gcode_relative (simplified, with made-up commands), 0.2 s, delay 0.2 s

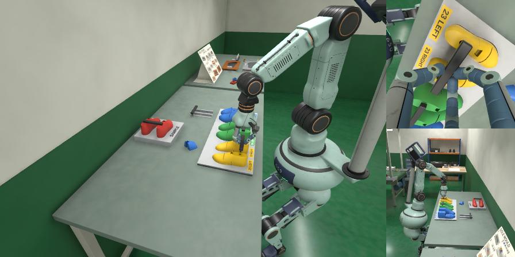R 296 -17 101, 0 0 -100, 83 -56 0, 12, tips 0 -18 147, 8 9 143, -8 9 143. Base. Camera 695 571 598, -25 -81 -54, -95 30 -1

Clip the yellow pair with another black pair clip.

G91 G1 X0.3 Y-0.2 Z-0.6 A0.0 B0.0 C0.0 S0.0
